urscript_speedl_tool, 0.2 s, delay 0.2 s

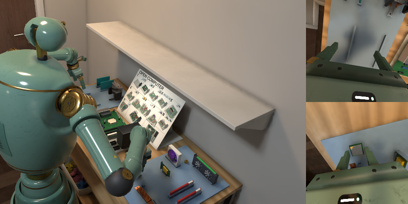R 27 926 872, 0 100 0, 82 0 58, 46. L -373 841 1487, 20 97 16, 63 0 -78, 110. Base. Camera 964, 6 53 85, 99 -11 0

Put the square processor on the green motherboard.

speedl(in_tool([-0.004, 0.000, 0.013, 0.00, 0.00, 0.00]), a=5) # right
rq_move(149) # right
speedl(in_tool([0.000, 0.000, 0.000, 0.00, 0.00, 0.00]), a=5) # left
rq_move(1) # left
set_base([0.000, 0.000, 0.00])
